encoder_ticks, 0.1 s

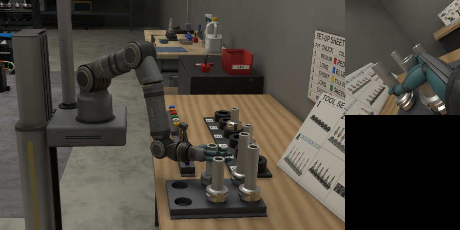R joints 44 57 -5 105 -7 -77 91, 482 -390 127, 100 -5 0, -5 -99 12, 67, tips 13 0 104, 20 79 105, 5 79 105. Torso joints 573. Base. Camera 211 -1543 616, 9 95 -30, 100 -9 2
2552,2702,1989,3238,1965,1174,3082,67,13,0,104,20,79,105,5,79,105,573,0,0,2048

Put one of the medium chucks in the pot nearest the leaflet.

2551,2705,1991,3233,1969,1177,3080,67,13,-1,104,20,79,105,5,79,105,573,0,0,2048
